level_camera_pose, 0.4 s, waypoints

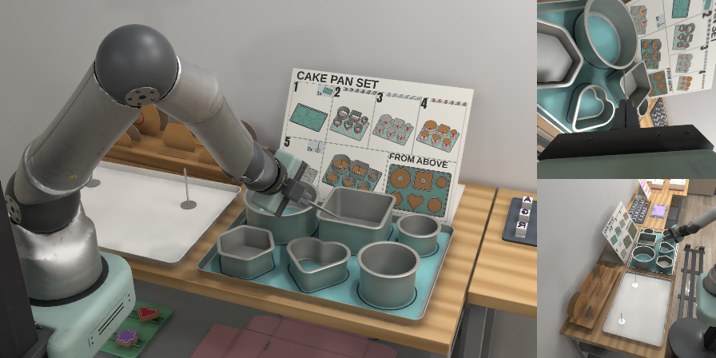R 43 732 1221, 48 68 56, 49 -73 47, 1. Base. Camera 1736, -2 49 87, 100 3 0
R511683555548568556549427547001 B500500500

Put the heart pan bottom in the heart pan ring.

R512691541531560574524420555000
